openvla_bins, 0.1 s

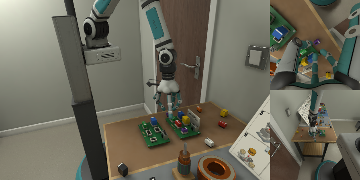R 169 87 766, 9 94 34, 98 -15 15, 34, tips 0 -25 146, 112 -36 130, 15 20 146, -15 20 146, -112 -36 130. Base. Camera 458, -8 -91 -40

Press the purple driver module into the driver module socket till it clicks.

128 128 128 128 128 128 55 128 128 128 128 128 128 128 128 128 128 128 128 128 128 128 128 128 128
